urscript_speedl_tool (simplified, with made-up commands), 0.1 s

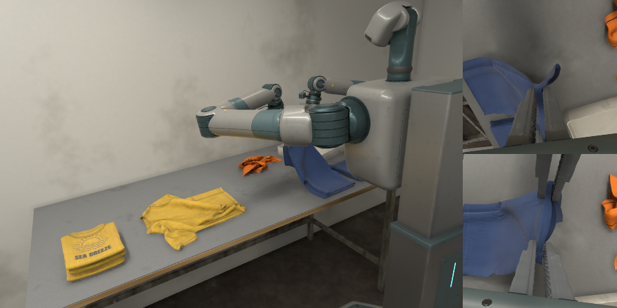R 306 474 1432, -26 95 -16, -48 2 88, 12. L 222 476 1387, 28 95 14, -49 2 87, 11. Base. Camera 665, -3 34 94, 100 8 0

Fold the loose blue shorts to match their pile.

right: speedl(in_tool([0.032, -0.060, -0.099, -0.04, -0.01, 0.00]), a=5)
right: rq_move(243)
left: speedl(in_tool([-0.038, -0.059, -0.102, -0.05, 0.01, 0.02]), a=5)
left: rq_move(244)
set_base([0.000, 0.000, 0.00])
